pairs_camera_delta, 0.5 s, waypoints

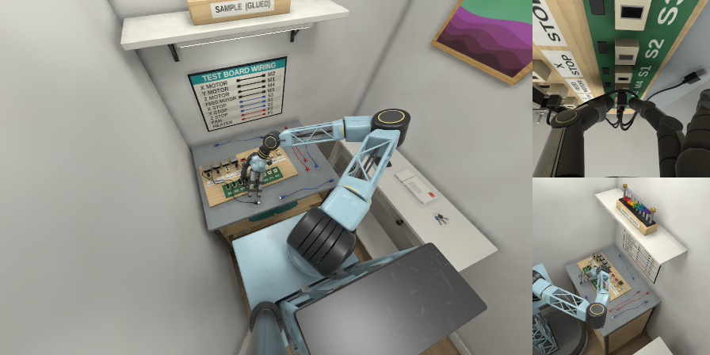R -119 8 989, -54 67 51, 41 74 -53, 24, tips 0 -25 176, 30 125 157, 0 22 178, -30 124 156. Base. Camera 898, 0 -54 -84

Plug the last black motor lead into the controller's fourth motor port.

position x=+17 y=-5 z=+4 grip=+1 thumb thumb_x=+0 thumb_y=-1 thumb_z=+0 index index_x=+0 index_y=+0 index_z=+0 middle middle_x=+0 middle_y=+0 middle_z=+0 ring ring_x=+0 ring_y=+0 ring_z=+0 | base forward=+0 left=+0 turn_left=+0.0
